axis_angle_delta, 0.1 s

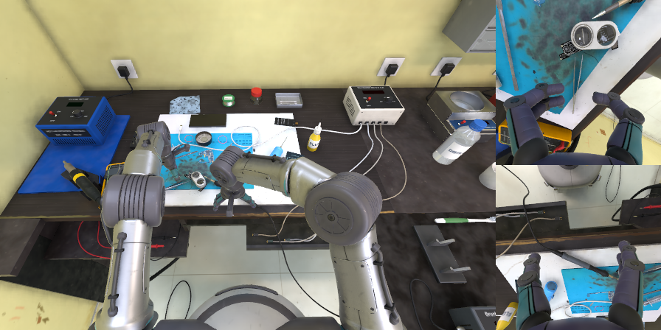R 324 30 106, 0 0 -100, 0 100 0, 83, tips 0 -50 96, 8 49 97, -8 49 97. L 448 210 72, 3 -4 -100, -88 -47 0, 28, tips 0 20 84, 8 -19 85, -8 -19 85. Camera 54 -1 645, 59 -1 -80, -2 -100 0

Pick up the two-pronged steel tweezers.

right position: 0.0 0.0 0.0
left position: -0.2 0.8 -0.8; rotation: 0.81 0.38 -0.44 1.9; gripper: 2.4; thumb: 0.0 -0.1 0.0; index: 0.0 0.3 0.0; middle: 0.0 0.3 0.0
